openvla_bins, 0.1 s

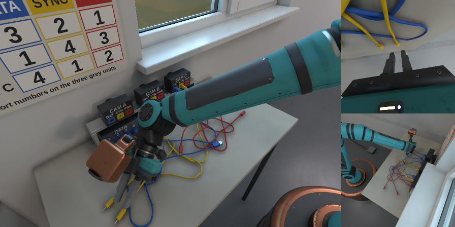R -120 216 454, -38 92 -13, 87 31 -38, 18. Camera 506, -3 -75 -66

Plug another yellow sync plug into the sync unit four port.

128 128 128 128 128 128 41
